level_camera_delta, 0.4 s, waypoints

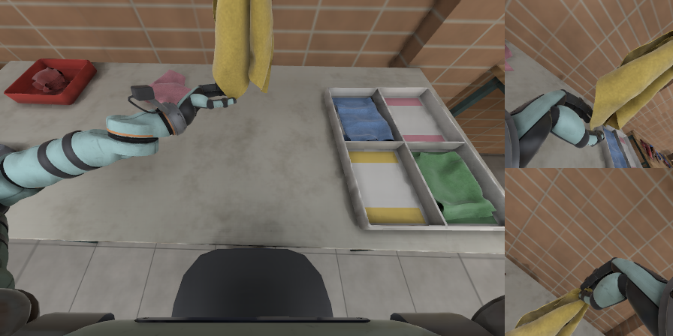R -21 -4 365, -5 94 34, 9 -34 94, 1, tips 13 35 103, 17 47 105, 3 50 105. L -47 254 308, 100 0 9, 8 -21 -97, 25, tips 13 -20 105, 18 -58 105, 4 -58 106. Base. Head 0 49. Camera 451, 0 89 46, 100 0 0

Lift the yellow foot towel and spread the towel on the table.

R500500500500500500499t502514494i500489496m501494497 L500500500500500500485t500492500i500508500m500509500 B500500500
